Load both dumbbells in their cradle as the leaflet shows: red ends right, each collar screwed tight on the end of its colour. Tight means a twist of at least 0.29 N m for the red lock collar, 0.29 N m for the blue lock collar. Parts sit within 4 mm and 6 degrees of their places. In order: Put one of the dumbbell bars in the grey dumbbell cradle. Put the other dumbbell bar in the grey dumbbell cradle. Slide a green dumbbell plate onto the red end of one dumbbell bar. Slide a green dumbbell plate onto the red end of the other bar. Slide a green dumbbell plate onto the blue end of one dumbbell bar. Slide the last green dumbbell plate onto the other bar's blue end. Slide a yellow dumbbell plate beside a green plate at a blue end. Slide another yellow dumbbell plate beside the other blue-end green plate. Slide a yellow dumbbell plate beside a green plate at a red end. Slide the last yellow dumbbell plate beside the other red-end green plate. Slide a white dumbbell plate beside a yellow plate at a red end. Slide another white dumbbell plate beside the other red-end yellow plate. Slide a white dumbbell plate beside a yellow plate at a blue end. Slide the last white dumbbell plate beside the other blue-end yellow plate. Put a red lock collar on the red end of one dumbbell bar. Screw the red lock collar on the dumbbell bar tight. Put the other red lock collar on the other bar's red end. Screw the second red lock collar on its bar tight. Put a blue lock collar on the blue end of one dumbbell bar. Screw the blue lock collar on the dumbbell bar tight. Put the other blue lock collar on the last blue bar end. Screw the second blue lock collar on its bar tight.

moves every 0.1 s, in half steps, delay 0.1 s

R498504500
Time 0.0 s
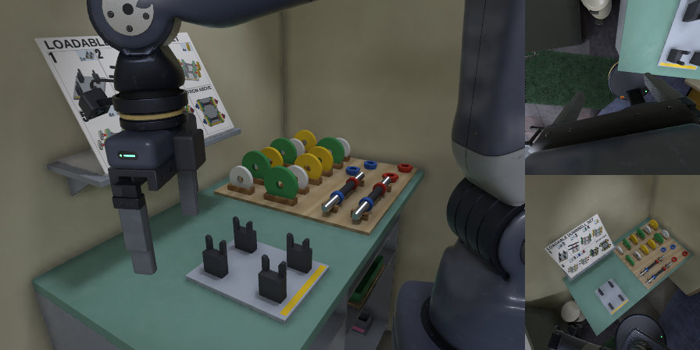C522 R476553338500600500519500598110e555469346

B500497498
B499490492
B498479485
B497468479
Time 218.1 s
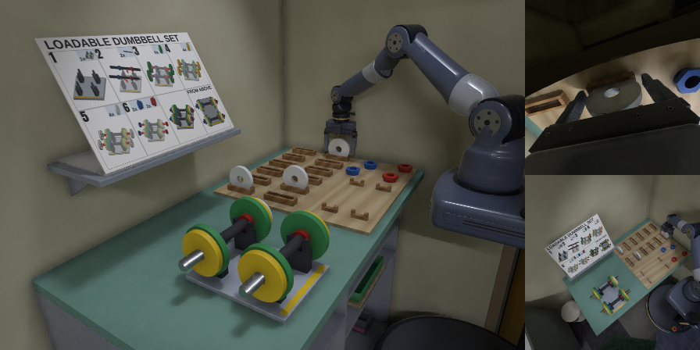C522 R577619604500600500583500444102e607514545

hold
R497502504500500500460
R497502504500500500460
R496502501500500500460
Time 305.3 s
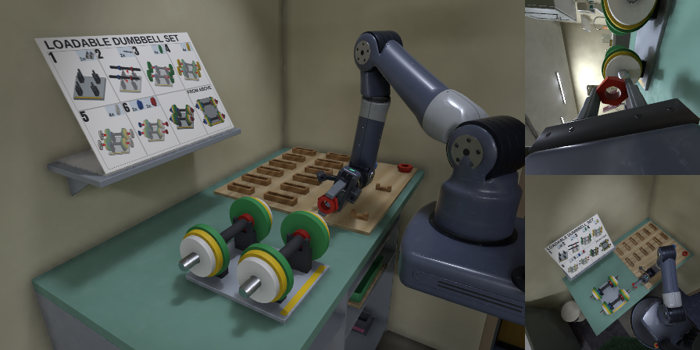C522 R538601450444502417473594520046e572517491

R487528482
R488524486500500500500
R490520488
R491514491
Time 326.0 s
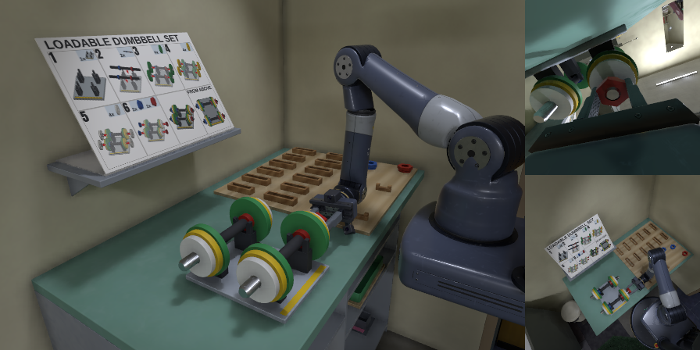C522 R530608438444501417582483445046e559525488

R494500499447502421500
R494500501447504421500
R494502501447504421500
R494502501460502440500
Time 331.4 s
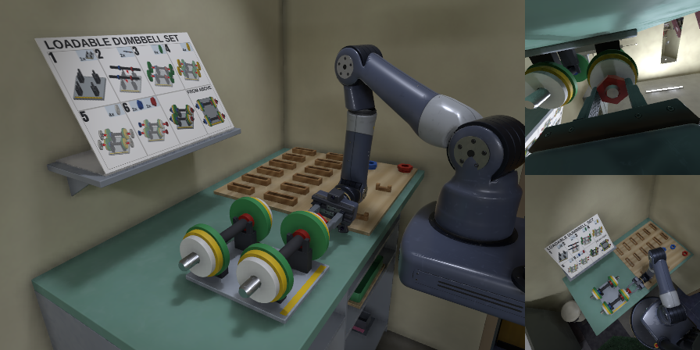C522 R530608438444501417583503444046e560524488

R494500499442502415500
R494502499440502412500
R494502499440504412500
R494502499445504419500
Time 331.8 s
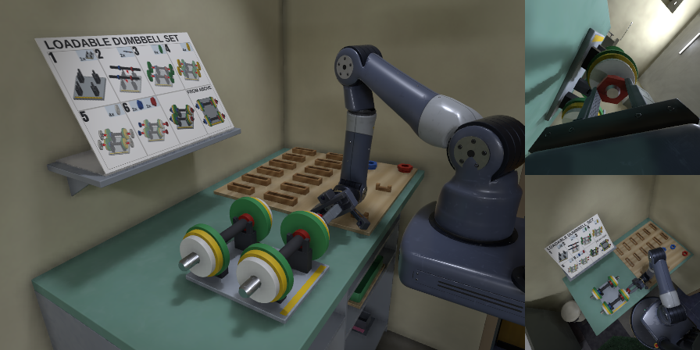C522 R531608438445500417560431460046e559525488

R494502499467502449500
R494502499489502480500
hold
hold
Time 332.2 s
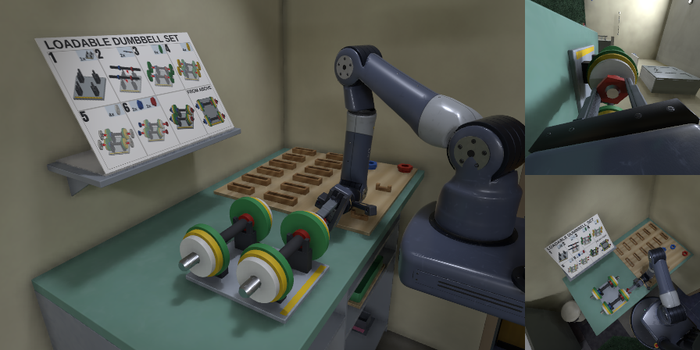C522 R531608438444500417528406481046e559525488

R496504499500500500500
hold
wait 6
R496504499500500500515
hold
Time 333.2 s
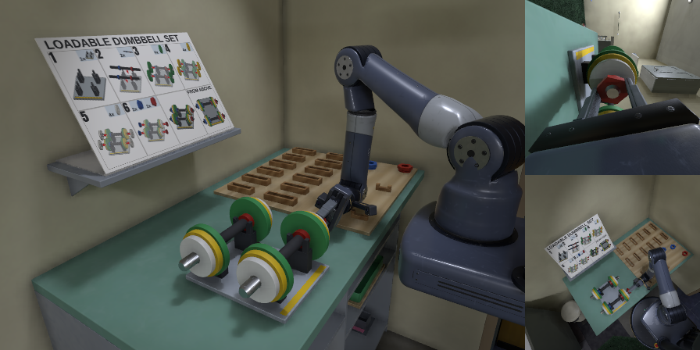C522 R531608438444500417528406481046e559525488

hold
R498502500
hold
R496502499517502523500
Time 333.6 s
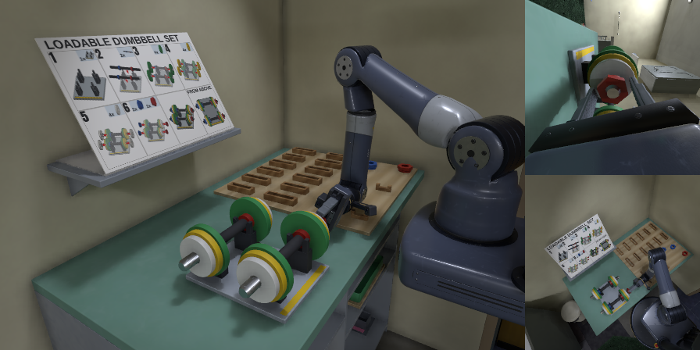C522 R530608438444500417528406481061e559525488

R494502499540502557500
R494502499555500579500
R496504501558500585500
R496504501558500585500
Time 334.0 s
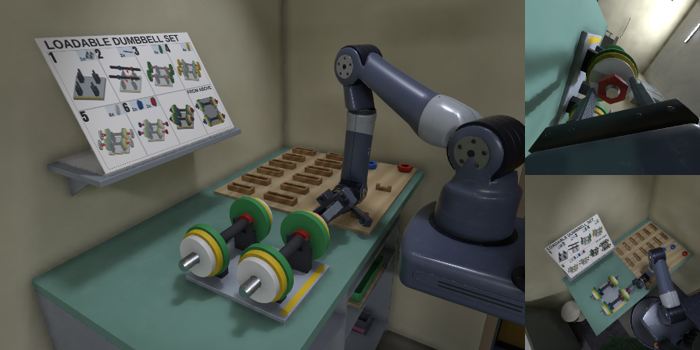C522 R530608438444501417563436456061e559524488

R498504500560500586500
R498502500560498586500
R498502500560498586500
R496504499558500585500
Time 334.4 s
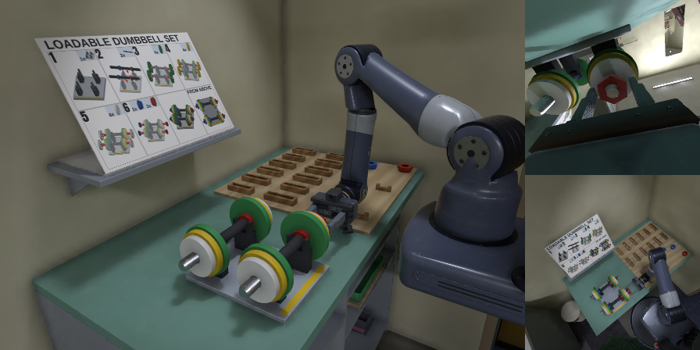C522 R530608438444501417582509444061e560524488

R496504499558500585500
R496502501560498588500
R498502502560498588500
R498504500558500585500
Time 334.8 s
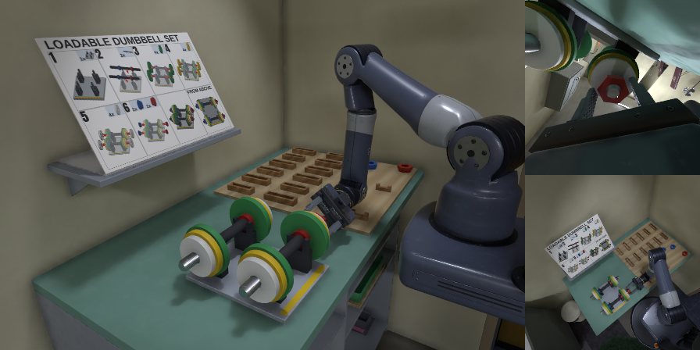C522 R530608438444501417553577465061e560524488

R496504497558500585500
R496502499558498585500
R498502500560498586500
R498504500543500563500
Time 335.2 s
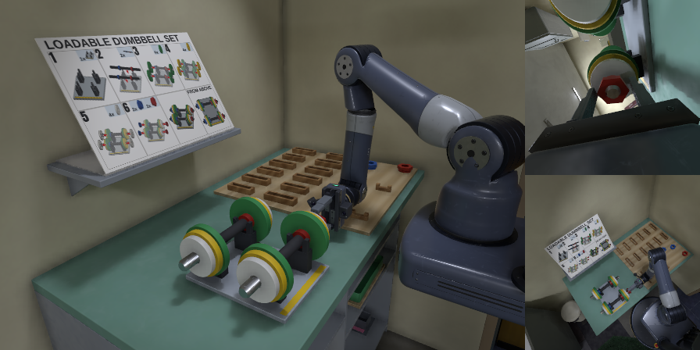C522 R530607438444500417492600506061e559524488

R498504500518500527500
hold
R496502499502500500460
R496504499500500500460
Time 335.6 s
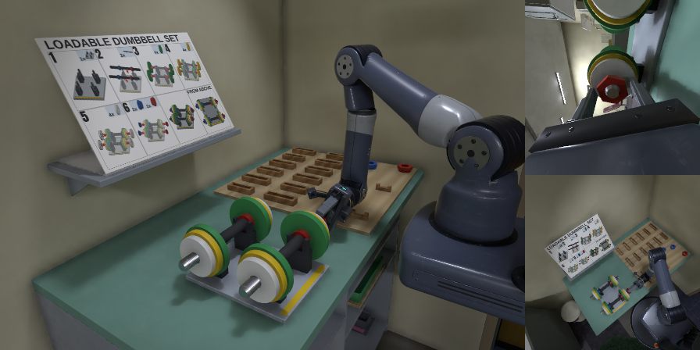C522 R530608438444500417472594519061e560524488

R496504499500500500460
R498504500500500498460
R498502500500500498490
R498502500500500500490
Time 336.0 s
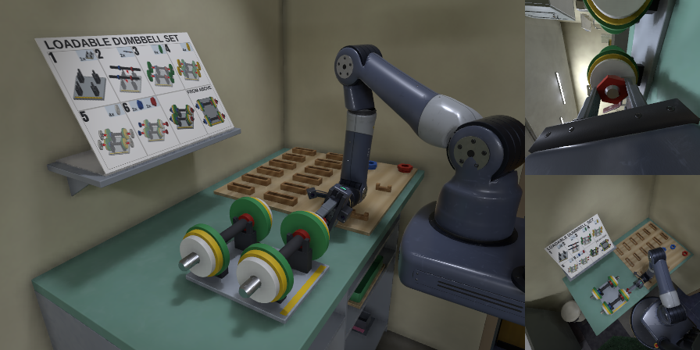C522 R530608438444500417472594519046e560524488

R498502500500500500490
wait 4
R496502499475500464500
R496502499452500428500
R498502500442502415500
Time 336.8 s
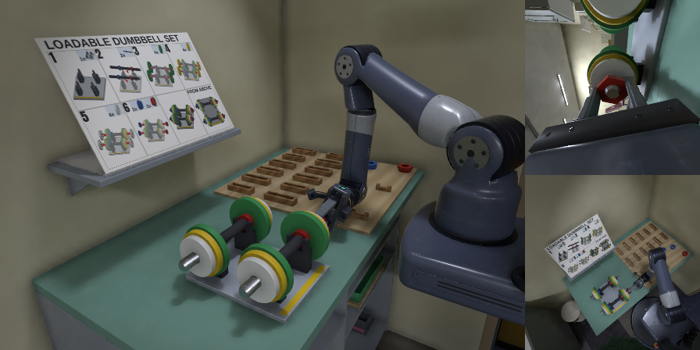C522 R530608438444500417482598513046e559524488

R498502500440502412500
R498502500440500412500
R498502500442500413500
R498502500442502415500
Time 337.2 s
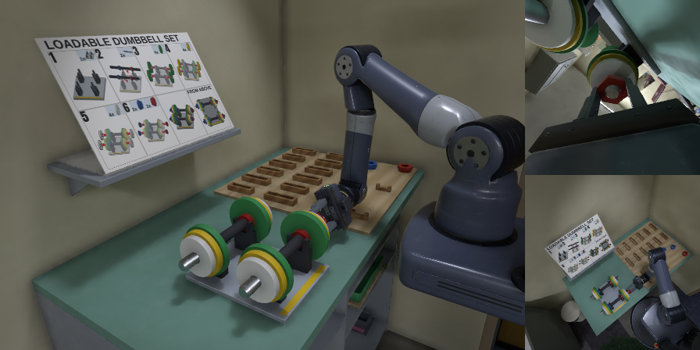C522 R530608438444501417544585470046e559524488

R496502499440502412500
R496500499442500415500
R496500499440502412500
R496500499440502414500
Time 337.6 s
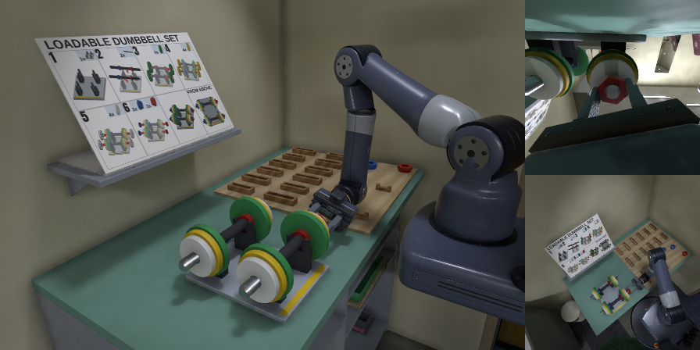C522 R530608438444501417581522446046e559524488

R496500501440502414500
R496502501440502414500
R496502501442502415500
R496502501442502415500
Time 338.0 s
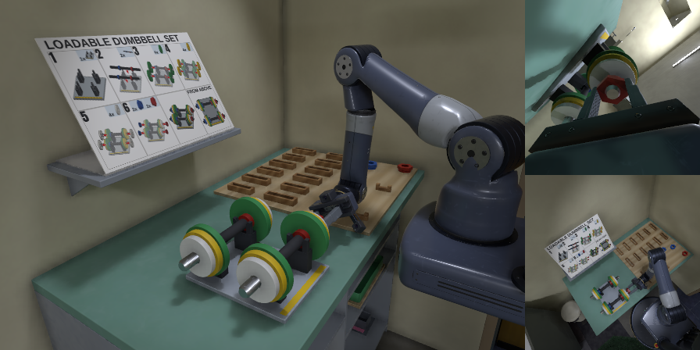C522 R530608438444501417570447453046e559525488

R496502501445504419500
R495502503465502448500
hold
R495502503499502496500
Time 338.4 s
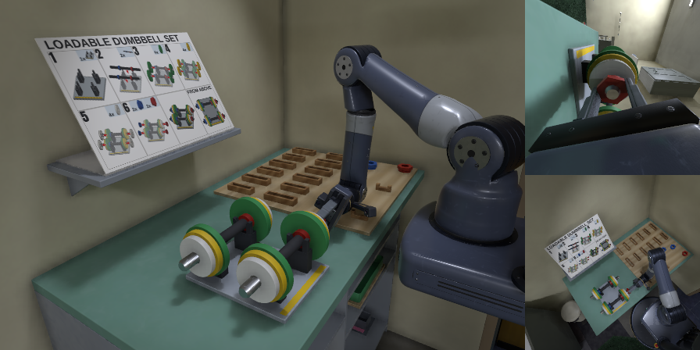C522 R530608438444500417529406480046e559525488

hold
hold
R496504499500500500500
hold
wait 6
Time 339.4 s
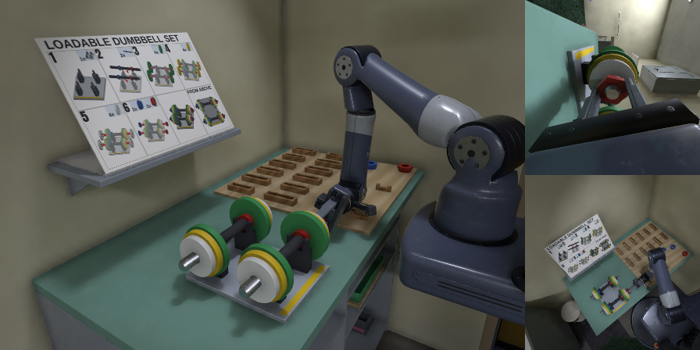C522 R530608438444500417527406482046e559525488

R496504499500500500515
hold
hold
hold
hold
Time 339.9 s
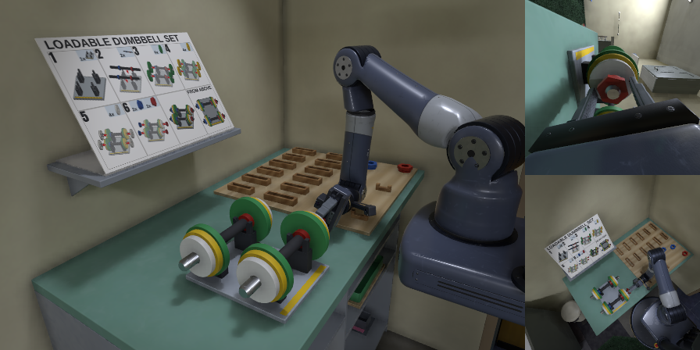C522 R530608438444500417527406482061e559525488

R498502500517502523500
R496502501542502559500
R495502503555500579500
R496502501558500585500
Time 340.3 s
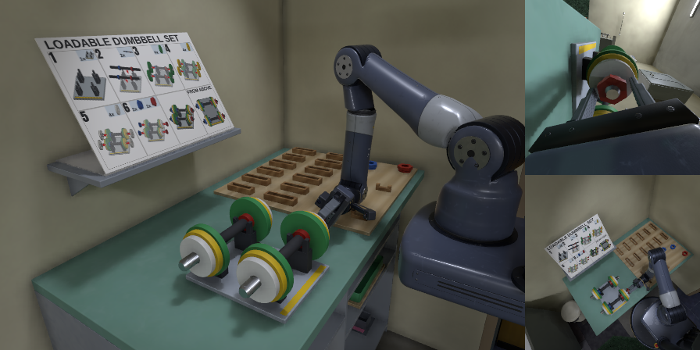C522 R530608438444501417545417468061e559524488

R498502500558500585500
R498504500560498586500
R496504499560498586500
R496504499558498587500
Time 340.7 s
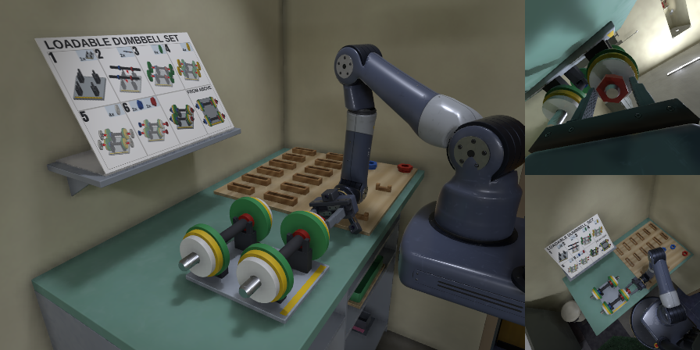C522 R530608438444501417581480445061e559524488

R498504500558500585500
R498502500560500588500
R496502499560498586500
R496504499558498585500
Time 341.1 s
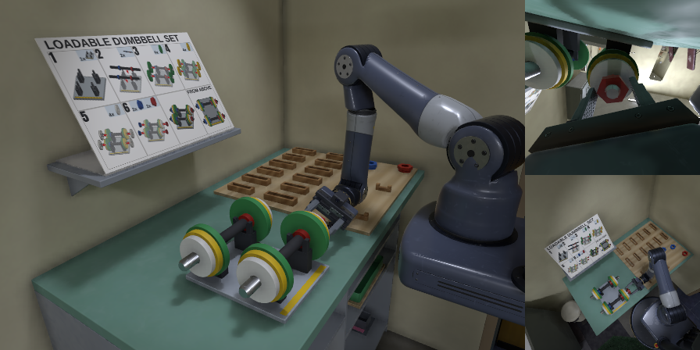C522 R530608438443501418569556453061e559524488

R498504500558500585500
R498504500558500587500
R496502499560498586500
R496502499560498586500
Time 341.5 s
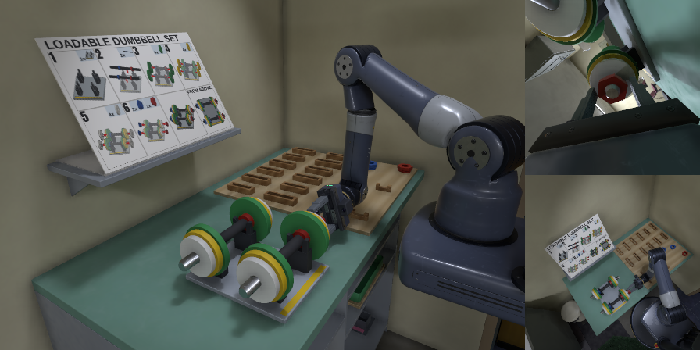C522 R530608438443500418517598489061e559525488

R498502500543500563500
R498504500518500527500
R496504499505500507500
R496504499500500500460
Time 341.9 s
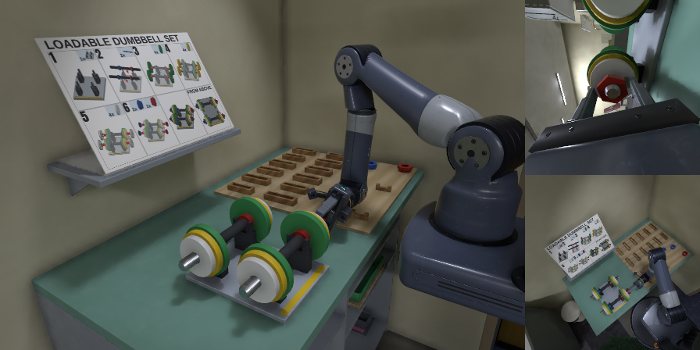C522 R530608438444500417473594519061e559524488

R496504499500500498460
R498502500500500500460
R498502500500500500460
R498504500500500500490
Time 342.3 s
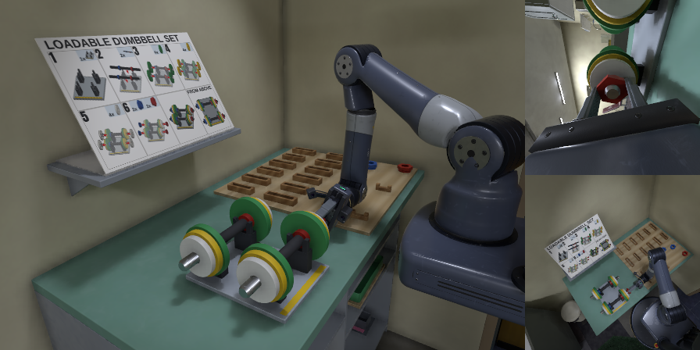C522 R530608438444501417472594520047e559524488

R498504500500500500490
R498504500500500498490
hold
R498504500500500500500
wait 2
R498504500475500464500
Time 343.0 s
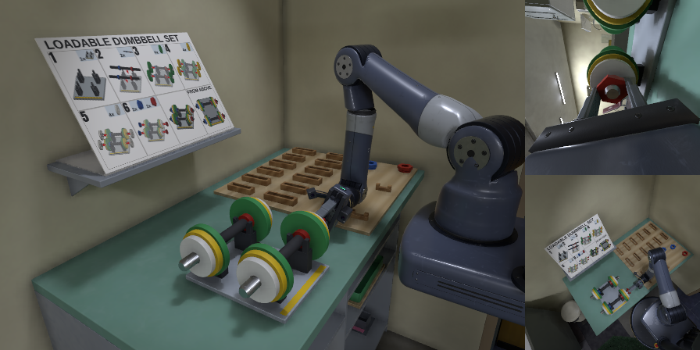C522 R530608438444500417472594520046e559524488

R496504499450500428500
R498502500442500415500
R498502500440500412500
R498502500440500412500
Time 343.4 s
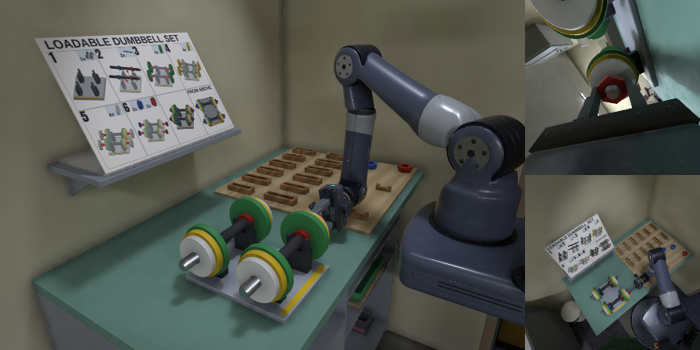C522 R530608438444501417522597486046e559524488

R498502500440502414500
R498502500442502415500
R498502500440500412500
R496502499440502412500
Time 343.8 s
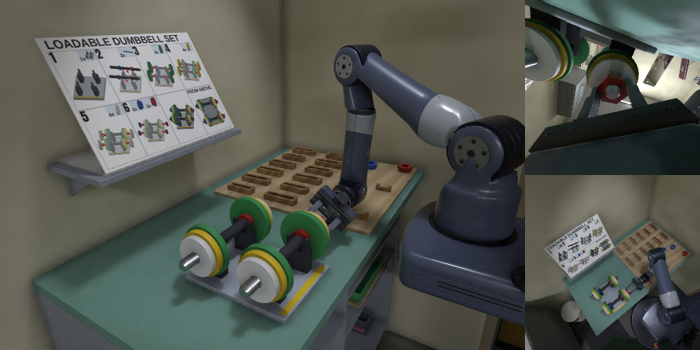C522 R530608438444501417572550452046e559524488

R496502501440502414500
R496502501440502414500
R496502501442502415500
R496502501442502415500
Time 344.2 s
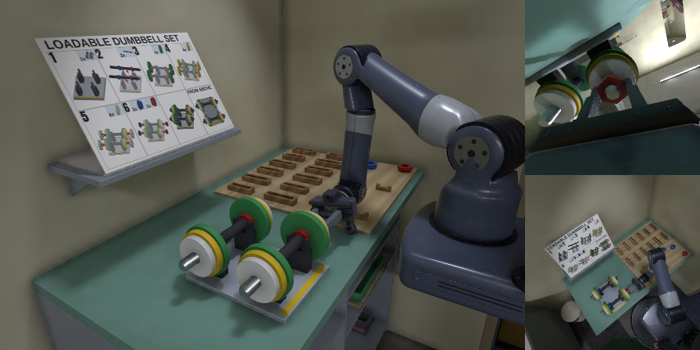C522 R530608437444501417580474446046e559524488

R496502501440502412500
R496502501440504412500
R496502501445504419500
R496502501467502449500
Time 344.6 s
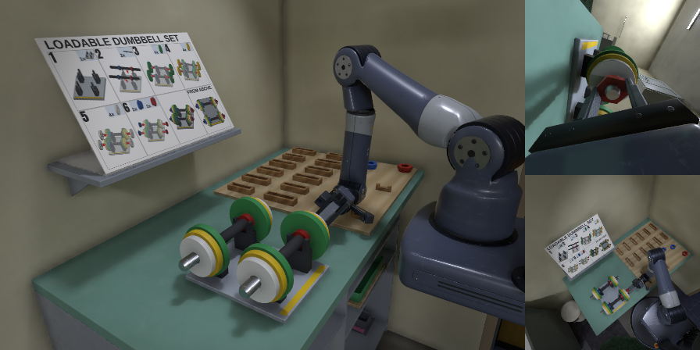C522 R530608437444500417542414472046e559525488

R495502503489502480500
hold
hold
R496504499500500500500
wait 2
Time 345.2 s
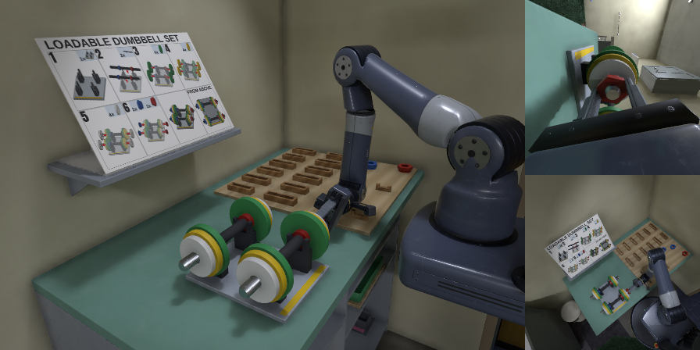C522 R530608437445500417528406481046e559525488

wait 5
R496504499500500500515
hold
hold
hold
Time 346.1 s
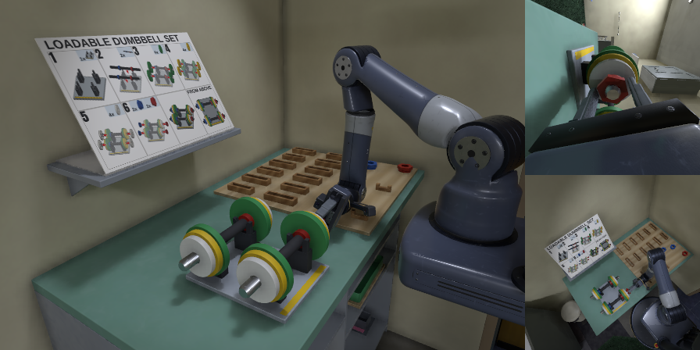C522 R530608437445500417528406481060e558525488

R498502500
R498502500517502523500
R498502502540502557500
R495502503555500579500
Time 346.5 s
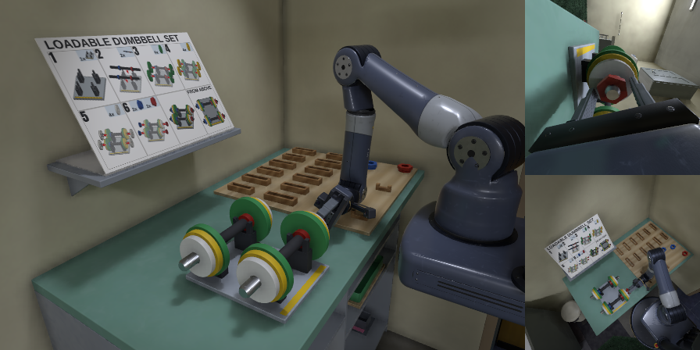C522 R530608437444501417539412473061e559525488

R496504501558500585500
R496504499558500587500
R498502500558498585500
R498502500560498586500
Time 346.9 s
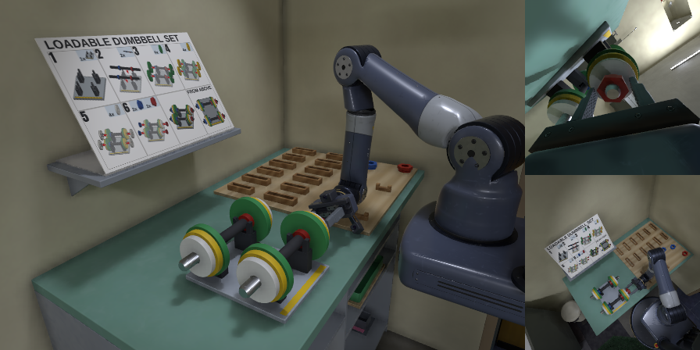C522 R530608438443500418579470446061e559525488

R496504499560500588500
R496504499558500585500
R496504499558500585500
R498502498560498586500
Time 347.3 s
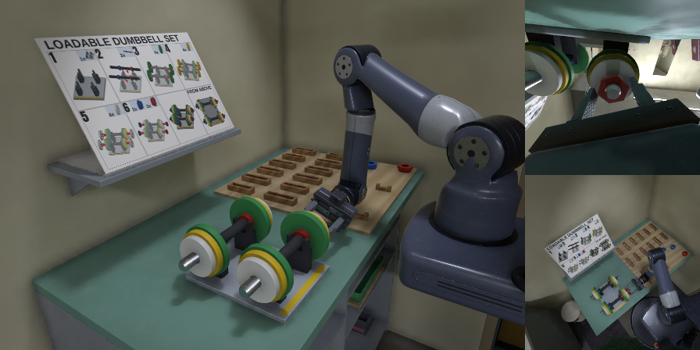C522 R529608438444501417573546450061e559524488

R498502500560498586500
R496504499560500588500
R496504499558500587500
R496504499558498585500
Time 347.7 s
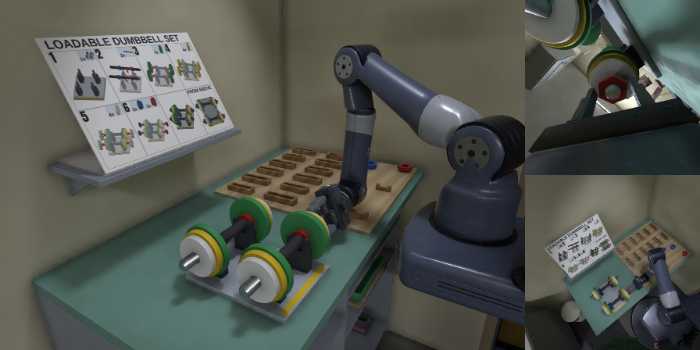C522 R529608438443500418524596484061e559524488

R496504499560498586500
R496504499545500563500
R498502500520500529500
R498502500
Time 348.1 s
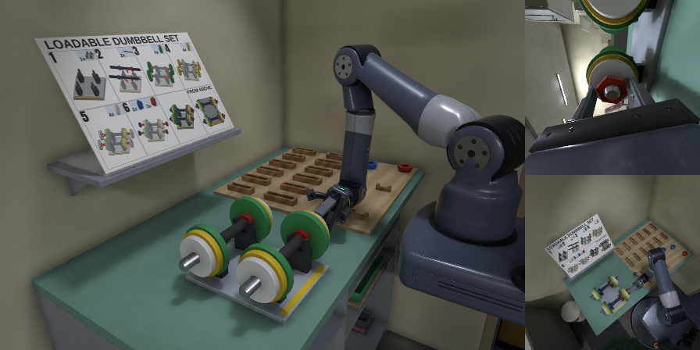C522 R529608437444501417473594519061e559524488

R498504500500500500460
R496504499498500498460
R496504499498500498460
R496502499500500500460
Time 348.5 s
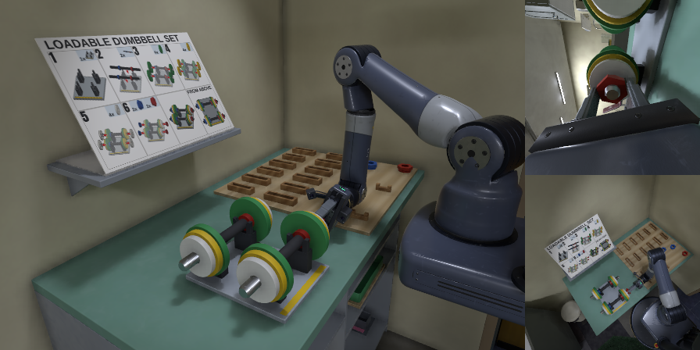C522 R529608437444500417472594519047e559525488

R498504500500500500490
R498504500500500500490
R498504500500500498490
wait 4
R496504499477500464500
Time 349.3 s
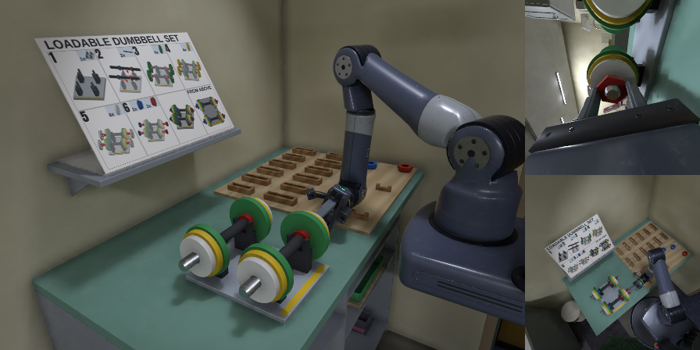C522 R529608437444500417472594519046e559525488

R496504499452500428500
R496504499442502415500
R498504500442502413500
R498502500440500412500
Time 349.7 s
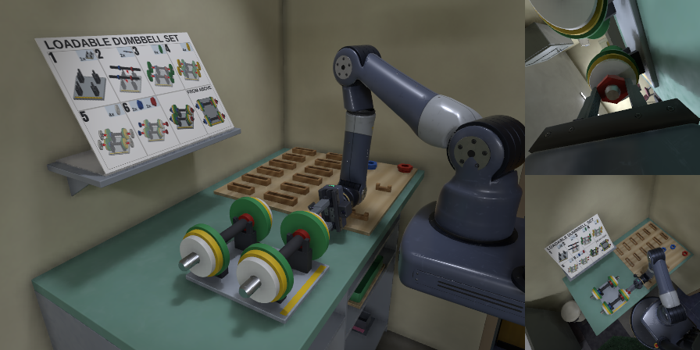C522 R529608437444500417522597486046e559525488

R498502500442500413500
R498502500442500413500
R498502500442502413500
R498502500442502413500
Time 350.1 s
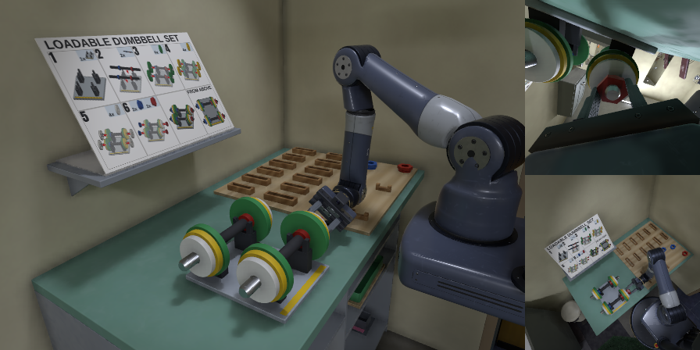C522 R529608437444501417572550452046e559525488

R496502501440502414500
R496502501440502414500
R496502501442502415500
R496502501440502414500
